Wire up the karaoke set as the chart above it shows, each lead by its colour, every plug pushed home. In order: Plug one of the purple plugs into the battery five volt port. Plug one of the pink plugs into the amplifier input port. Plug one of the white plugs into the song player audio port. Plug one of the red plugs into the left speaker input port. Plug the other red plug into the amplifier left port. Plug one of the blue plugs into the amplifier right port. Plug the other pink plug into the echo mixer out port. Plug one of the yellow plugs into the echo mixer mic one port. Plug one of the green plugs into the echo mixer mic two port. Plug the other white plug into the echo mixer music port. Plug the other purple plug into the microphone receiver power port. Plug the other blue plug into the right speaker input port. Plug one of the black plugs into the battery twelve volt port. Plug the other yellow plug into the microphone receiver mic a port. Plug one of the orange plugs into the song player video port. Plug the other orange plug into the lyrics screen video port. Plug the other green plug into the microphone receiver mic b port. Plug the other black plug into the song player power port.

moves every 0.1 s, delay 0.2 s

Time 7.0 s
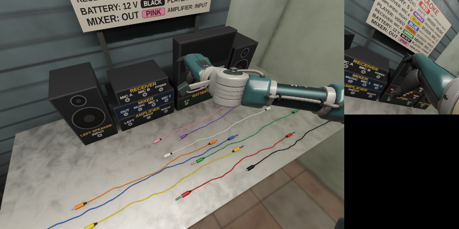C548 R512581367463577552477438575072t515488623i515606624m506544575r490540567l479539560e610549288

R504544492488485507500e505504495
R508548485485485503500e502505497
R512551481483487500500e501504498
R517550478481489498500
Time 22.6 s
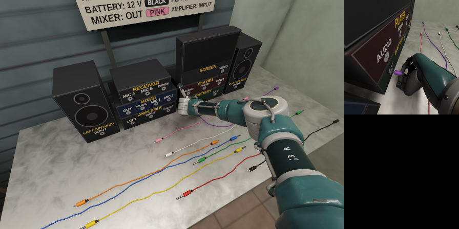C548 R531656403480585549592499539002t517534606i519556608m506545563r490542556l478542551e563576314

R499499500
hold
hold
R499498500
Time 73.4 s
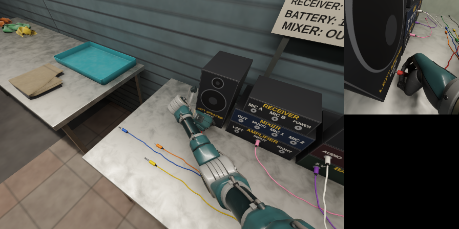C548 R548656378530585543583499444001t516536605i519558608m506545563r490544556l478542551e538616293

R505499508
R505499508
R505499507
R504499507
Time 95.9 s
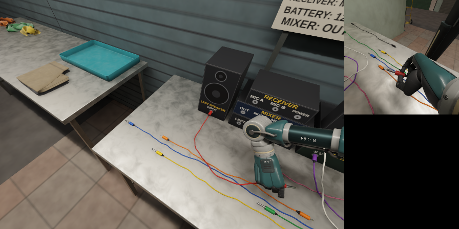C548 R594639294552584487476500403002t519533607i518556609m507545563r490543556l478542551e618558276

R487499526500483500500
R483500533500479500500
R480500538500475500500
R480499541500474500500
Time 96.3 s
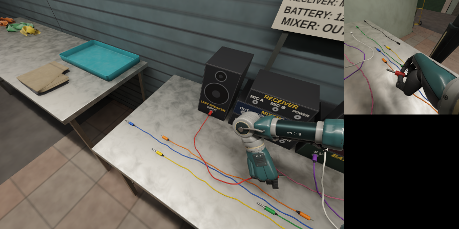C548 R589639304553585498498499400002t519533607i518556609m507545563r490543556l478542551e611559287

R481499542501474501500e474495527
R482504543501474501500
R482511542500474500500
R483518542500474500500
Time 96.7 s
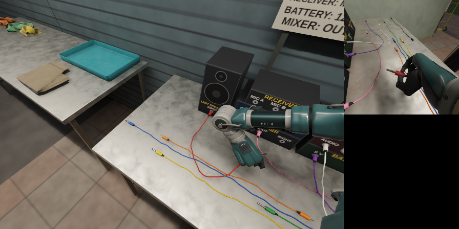C548 R581639323549585518536500407002t519533607i518556609m507545563r490543556l478542551e599558299

R485522542500474501500
R491524543500476501500
R498524543501479500500
R507519538501484500500
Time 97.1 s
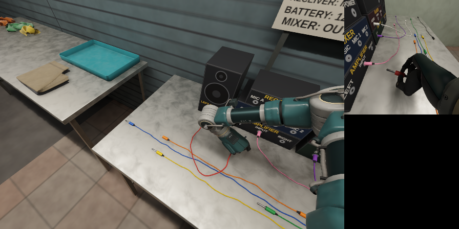C548 R574647343538586535568499427002t519533607i518556609m507545563r490543556l478542551e589561306

R514513530501489500500
R514508521501493501500
R510505513500496501500
R506502506500498500500
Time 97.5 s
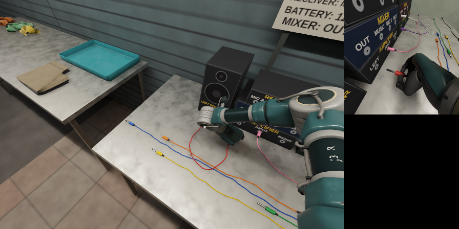C548 R577655359530585542582499443002t519533607i518556609m507545563r490543556l478542551e585564308

hold
hold
hold
R502501500501501500500
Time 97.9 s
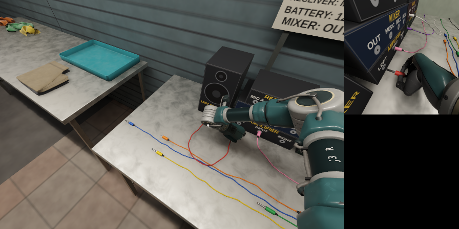C548 R579656361528586543584499446002t519533607i518556609m507545563r490543556l478542551e585565308

R504502501
R505502501501501499500
R505502501501501499500
R503501501
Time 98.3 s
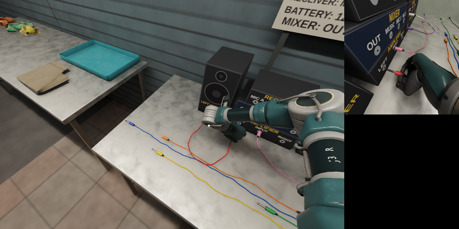C548 R581657362529585544583500444002t519533607i518556609m507545563r490543556l478542551e585565308

R502499502
R501499502
R501499502
hold
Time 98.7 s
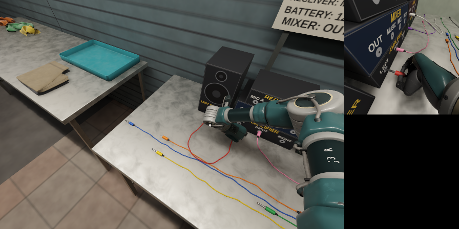C548 R583657363530585544583500444002t519533607i518556609m507545563r490543556l478542551e585566308

hold
hold
Rt502517489i504483488
R500497500t502519489i504482487
R500495501t502519488
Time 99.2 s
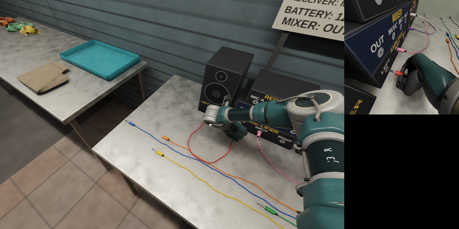C548 R583657364530585544583500444002t518534607i518556609m507545563r490543556l478542551e585566308

R501495501
R502497502
R502499503
R501499503
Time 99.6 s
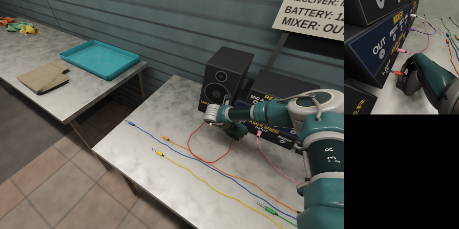C548 R583656364530585544583500444002t518534607i519556609m507545563r490543556l478542551e585565308

R501499503
R503499504
R504499504
R505499505
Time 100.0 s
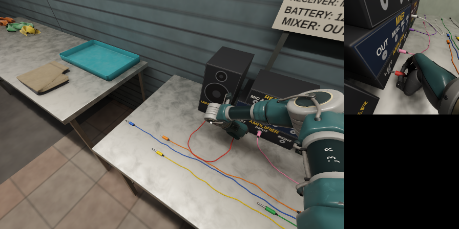C548 R584656366530585544583500444002t518534607i519556609m507545563r490543556l478542551e585565308

R505500506
R505500507
R505500507
R505500507
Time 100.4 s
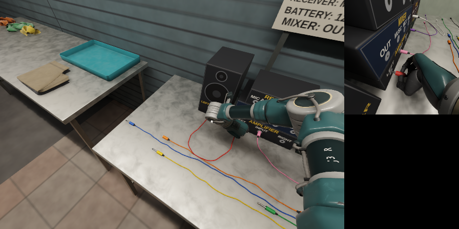C548 R585656368530585544583500444002t517534606i518556609m507545563r490543556l478542551e585566309

R506500507
R507500508
R507500509
R508500509
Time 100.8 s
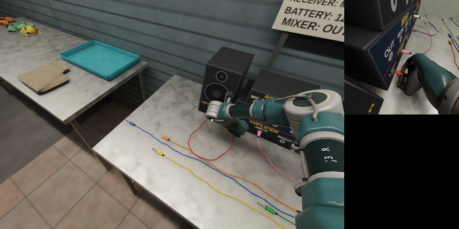C548 R586656369530585543583500444002t515534606i518557609m507545563r490543556l478542551e585566309

R507500508
R507500507
R506500506t504518490i504480486
hold
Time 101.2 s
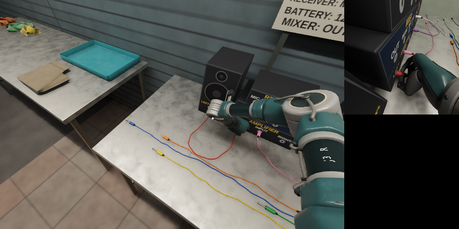C548 R588656372530585543583499444001t515535606i518557609m507545563r490543556l478542551e584567309

R500500500500500500500
R501500499
hold
hold
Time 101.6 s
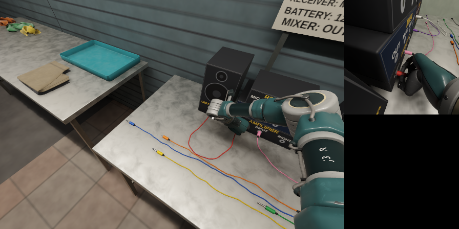C548 R587656371530585543583499444002t515534606i519557609m507545563r490543556l478542551e584566309

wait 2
R501500498t504514492i503484489
R499500496t501506497i501493496
Rt500499500i500501500
R498499495
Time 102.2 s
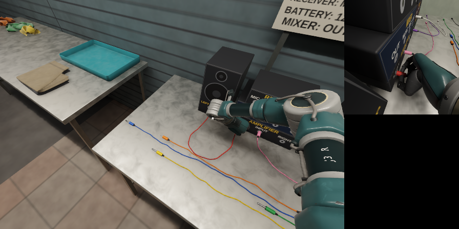C548 R587656370530585543583500444002t516534606i519557609m507545563r490543556l478542551e584566308

R496496492t499498500i500502500
R493490489t499497500i500502500
R489482484501498500500t499495500i499506500m500500501r500499501l500500501
R484476479501495500500t501492501i499509499m500499505r500498504l500498504
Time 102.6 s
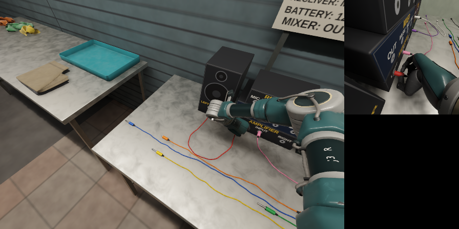C548 R585654367530585543583499444006t515531606i519559609m507545563r490543556l478542551e585564307

R475475475500489500500t502496500i499506499m500500506l500499503
R464477476500484500500t502500500m500500506r500499506l500499504
R451482485500481500500i500500499m500500506l500500503
R442488496500479499500i500500499m500499505r500500504l500500503
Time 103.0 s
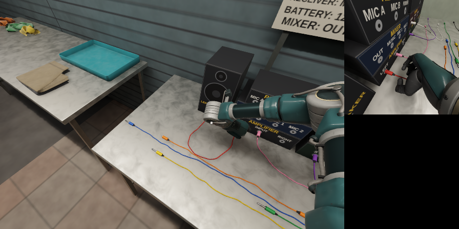C548 R574644358522585548591500458015t517526607i518567609m507544569r490541560l478541554e591556305

R437492504500479499500r500500502
R435495507500479500500r500500502l501500501e467497518
R434496509500479500500r500499502l501498502e463498517
R434495511500480500500e462498515
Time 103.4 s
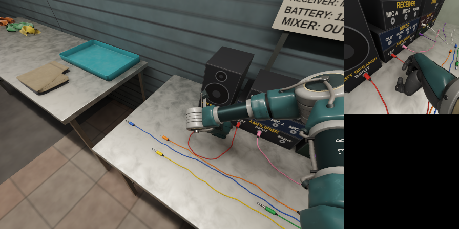C548 R548640359507585553599500488013t517527607i518567608m507543574r490541564l478541557e580554311

R435496512500480500500l500500501
R437497512500479500500l500500501
R437499510500479501500
R436499509501479501500
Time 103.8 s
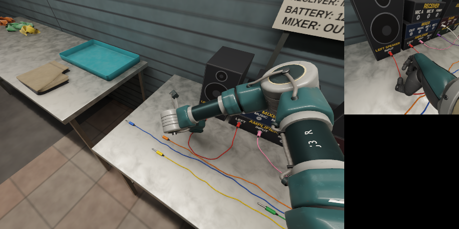C548 R520638365491585552598499519013t517527607i518567608m507543574r490540566l478539559e564554317

R436501509501480500500
R436503510500480500500
R436506511500479500500e469520501
R437509512501479501500e469521499
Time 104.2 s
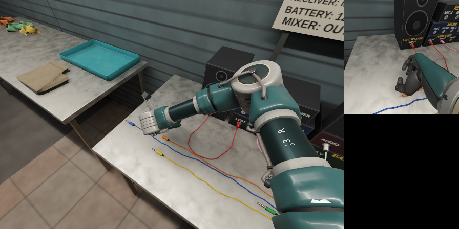C548 R492639369476585547588499547013t517527607i518567608m507543574r490540566l478539560e548556319

R440511512501480501500
R444511510501481500500e471519495
R456516506500482500500e484529494
R470519503500484501500e495533494
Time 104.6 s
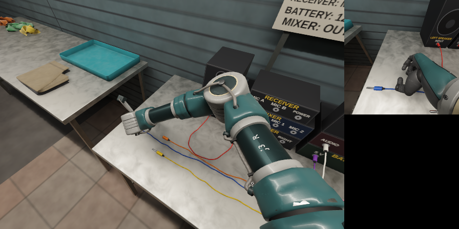C548 R465644374463585538570499571013t517527607i518567608m507543574r490540566l478539560e535564318

R486519501501489501500e501528495
R497517500501493501500e505520496
R502510501500496500500
R502503500500499500500
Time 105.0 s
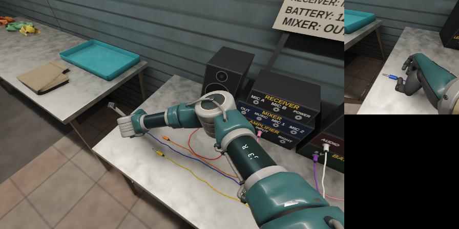C548 R457652375456585530556499583013t517527607i518567608m507543574r490540566l478539560e534575316

hold
hold
R497504501
R494508503e493514495
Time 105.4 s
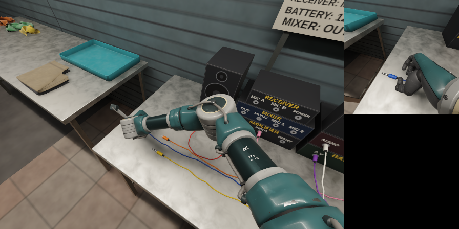C548 R457653375456585530555499583013t517527607i518567608m507543574r490540566l478539560e534576316

R490513504e489522492
R488516505e486524489
R490517505500499500500e487524489
R494516503e491522489
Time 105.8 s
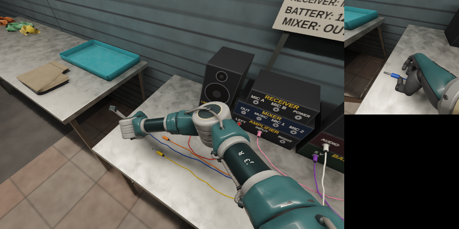C548 R453658377456585530555500583013t517527607i518567608m507543574r490540566l478539560e530583313

R499512501e495517491
R499507499e497511494
R500503499
R500501499
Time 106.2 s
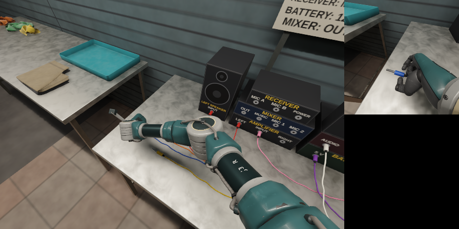C548 R452663378456585529554500584013t517527607i518567608m507543574r490540566l478539560e527590309

hold
hold
hold
Rt500505500i500495500
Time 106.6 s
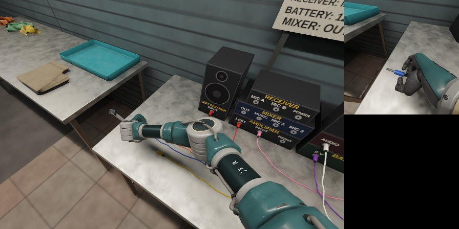C548 R452663378455585529554500584013t517527606i518567608m507543574r490540566l478539560e527591309

hold
Ri501495500
Ri501495500
Ri501495500
Rt499502500i500495500
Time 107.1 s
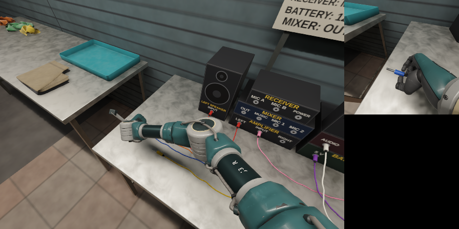C548 R452663378455585529554500584006t518532606i518561608m507543574r490540566l478539560e527591309

Rt500501499i500497499
Rt500508496i501492495m500500498r500501498l501500498
Rt501514493i503487492m500500497r500500497
Rm500500497r500500497l501501497
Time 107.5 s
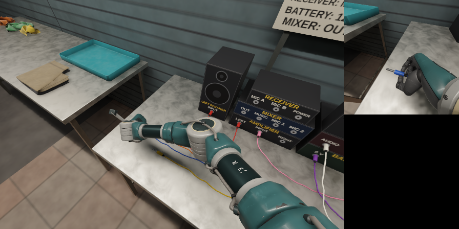C548 R452663378456585529555500584003t518532606i518558608m507543574r490540566l478539560e527591309

R500497499t501510495i502490495m500500497r500500497
R500491499m500500497r500500497l501500498e503502500
R500482499501503500500t500506498i501493497m500500497r500500497l500500498e505502500
R500473497500506501500m500500497r500500497l500500498
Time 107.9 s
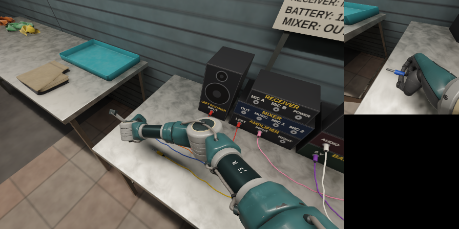C548 R452663378456585529555500584001t518534606i519557607m507543570r490540562l479540556e528591309

R508468494500510500500m500500497l500500498
R525467490500514500500t501507497i502492496m500500497r500501497l500501498e519483510
R540472485500516500500t501509496i502491495m500500497l500501498e529473514
R552480481500516500500t501510495i502489494m500501498l500501498e536473513
